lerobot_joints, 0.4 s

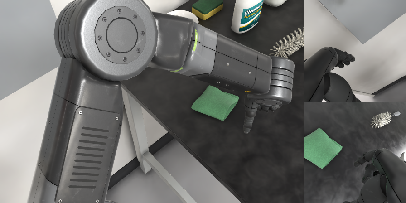R joints 148 39 92 96 -101 -40 -77, 98 -735 985, -6 14 -99, 40 -90 -16, 50, tips 13 4 124, 21 95 125, 6 43 74, -10 40 66, -21 39 60. L joints 118 8 -87 113 80 -96 104, 363 -64 1105, 0 0 -100, -100 0 0, 96, tips 15 12 123, 21 -106 124, 4 -106 125, -13 -107 122, -28 -104 102. Torso joints 290. Camera -96 -331 1605, 49 -33 -80, -64 -77 -7
{"right_j1.pos": 148.2, "right_j2.pos": 39.2, "right_j3.pos": 92.1, "right_j4.pos": 96.3, "right_j5.pos": -101.3, "right_j6.pos": -39.7, "right_j7.pos": -77.0, "right_grip.pos": 52, "right_thumb_x.pos": 13.0, "right_thumb_y.pos": 4.4, "right_thumb_z.pos": 124.3, "right_index_x.pos": 20.6, "right_index_y.pos": 94.7, "right_index_z.pos": 125.4, "right_middle_x.pos": 6.2, "right_middle_y.pos": 43.4, "right_middle_z.pos": 74.4, "right_ring_x.pos": -9.6, "right_ring_y.pos": 40.0, "right_ring_z.pos": 66.3, "right_little_x.pos": -21.1, "right_little_y.pos": 39.0, "right_little_z.pos": 60.0, "left_j1.pos": 118.1, "left_j2.pos": 8.3, "left_j3.pos": -87.1, "left_j4.pos": 112.9, "left_j5.pos": 80.2, "left_j6.pos": -95.5, "left_j7.pos": 103.9, "left_grip.pos": 100, "left_thumb_x.pos": 15.0, "left_thumb_y.pos": 12.0, "left_thumb_z.pos": 123.1, "left_index_x.pos": 21.1, "left_index_y.pos": -105.6, "left_index_z.pos": 124.2, "left_middle_x.pos": 4.0, "left_middle_y.pos": -106.2, "left_middle_z.pos": 125.3, "left_ring_x.pos": -12.6, "left_ring_y.pos": -106.9, "left_ring_z.pos": 121.5, "left_little_x.pos": -28.2, "left_little_y.pos": -104.4, "left_little_z.pos": 102.2, "t1.pos": 290.1}

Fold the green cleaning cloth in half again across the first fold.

{"right_j1.pos": 148.1, "right_j2.pos": 36.9, "right_j3.pos": 90.5, "right_j4.pos": 97.2, "right_j5.pos": -102.6, "right_j6.pos": -41.6, "right_j7.pos": -75.5, "right_grip.pos": 62, "right_thumb_x.pos": 14.9, "right_thumb_y.pos": -6.1, "right_thumb_z.pos": 124.3, "right_index_x.pos": 14.6, "right_index_y.pos": 99.2, "right_index_z.pos": 125.4, "right_middle_x.pos": 6.5, "right_middle_y.pos": 43.4, "right_middle_z.pos": 74.2, "right_ring_x.pos": -9.7, "right_ring_y.pos": 40.8, "right_ring_z.pos": 65.8, "right_little_x.pos": -20.9, "right_little_y.pos": 39.0, "right_little_z.pos": 60.1, "left_j1.pos": 118.1, "left_j2.pos": 8.5, "left_j3.pos": -87.0, "left_j4.pos": 113.1, "left_j5.pos": 80.2, "left_j6.pos": -95.5, "left_j7.pos": 104.0, "left_grip.pos": 100, "left_thumb_x.pos": 15.0, "left_thumb_y.pos": 12.0, "left_thumb_z.pos": 123.1, "left_index_x.pos": 21.1, "left_index_y.pos": -105.6, "left_index_z.pos": 124.2, "left_middle_x.pos": 4.0, "left_middle_y.pos": -106.2, "left_middle_z.pos": 125.3, "left_ring_x.pos": -12.6, "left_ring_y.pos": -106.9, "left_ring_z.pos": 121.5, "left_little_x.pos": -28.2, "left_little_y.pos": -104.3, "left_little_z.pos": 102.2, "t1.pos": 290.1}
